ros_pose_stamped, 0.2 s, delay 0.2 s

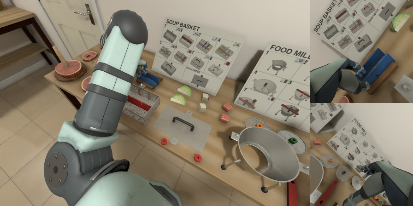R 501 -287 258, 0 0 -100, 100 0 0, 81, tips 13 -10 103, 18 89 104, 3 89 105, -11 90 102. L 521 454 66, 0 0 -100, -100 -1 0, 21, tips 13 -22 104, 20 -56 105, 5 -56 105, -8 -34 55. Base. Head 38 52. Camera 113 46 546, 48 37 -79, 61 -79 0
right_pose: {position: {x: 0.5012, y: -0.2869, z: 0.2576}, orientation: {x: -0.707, y: -0.707, z: 0.001, w: 0.000}}
right_gripper: {position: 0.0806}
right_thumb: {thumb_x: 0.0126, thumb_y: -0.0103, thumb_z: 0.1033}
right_index: {index_x: 0.0177, index_y: 0.0890, index_z: 0.1043}
right_middle: {middle_x: 0.0033, middle_y: 0.0895, middle_z: 0.1053}
right_ring: {ring_x: -0.0105, ring_y: 0.0899, ring_z: 0.1022}
left_pose: {position: {x: 0.5213, y: 0.4535, z: 0.0664}, orientation: {x: -0.711, y: 0.703, z: -0.001, w: 0.002}}
left_gripper: {position: 0.0214}
left_thumb: {thumb_x: 0.0127, thumb_y: -0.0222, thumb_z: 0.1044}
left_index: {index_x: 0.0197, index_y: -0.0561, index_z: 0.1053}
left_middle: {middle_x: 0.0053, middle_y: -0.0563, middle_z: 0.1054}
left_ring: {ring_x: -0.0084, ring_y: -0.0340, ring_z: 0.0552}
base: {forward: 0.0000, left: 0.0000, turn_left: 0.000}
head: {pan: 0.658, tilt: 0.912}

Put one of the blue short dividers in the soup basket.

right_pose: {position: {x: 0.5017, y: -0.2865, z: 0.2575}, orientation: {x: -0.707, y: -0.707, z: 0.001, w: 0.001}}
right_thumb: {thumb_x: 0.0125, thumb_y: -0.0102, thumb_z: 0.1033}
left_pose: {position: {x: 0.5215, y: 0.4544, z: 0.0497}, orientation: {x: -0.710, y: 0.705, z: 0.000, w: 0.002}}
left_gripper: {position: 0.0213}
left_thumb: {thumb_x: 0.0126, thumb_y: -0.0223, thumb_z: 0.1044}
left_index: {index_x: 0.0197, index_y: -0.0559, index_z: 0.1052}
left_middle: {middle_x: 0.0054, middle_y: -0.0562, middle_z: 0.1055}
left_ring: {ring_x: -0.0083, ring_y: -0.0340, ring_z: 0.0553}
